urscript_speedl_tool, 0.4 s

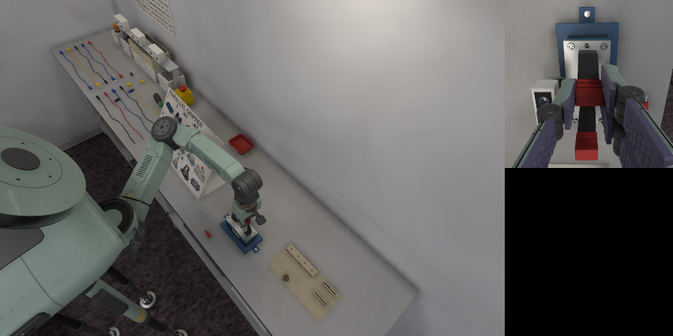R 7 942 454, 0 100 0, -77 0 -63, 21. Base. Camera 1094, 2 81 59, 100 -3 0

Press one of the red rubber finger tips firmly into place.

speedl(in_tool([0.000, -0.001, -0.016, 0.00, 0.00, 0.00]), a=5)
rq_move(255)
set_base([0.000, 0.000, 0.000])
